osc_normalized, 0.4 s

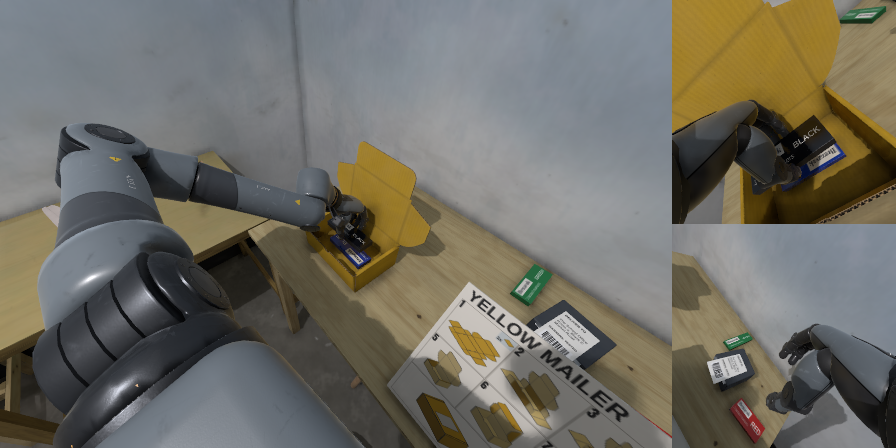R 544 -245 352, 8 3 -100, 97 25 9, 57, tips 17 10 123, 27 83 124, 6 84 125, -16 83 121. L 528 388 101, 0 0 -100, -99 17 0, 43, tips 17 -15 124, 26 -74 125, 6 -74 125, -15 -74 121. Base. Head 43 46. Camera 108 54 674, 51 48 -72, 68 -73 0

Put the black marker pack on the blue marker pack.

[0.000, 0.000, 0.000, 0.000, 0.000, 0.000, -0.18, 0.000, 0.000, 0.000, 0.000, 0.000, 0.000, 0.000, 0.000, 0.000, 0.000, 0.000, 0.000, 0.032, -0.008, -0.337, 0.000, 0.000, 0.000, 0.42, 0.000, 0.000, 0.000, 0.000, 0.000, 0.000, 0.000, 0.000, 0.000, 0.000, 0.000, 0.000, 0.000, 0.000, 0.000, 0.000, 0.000]
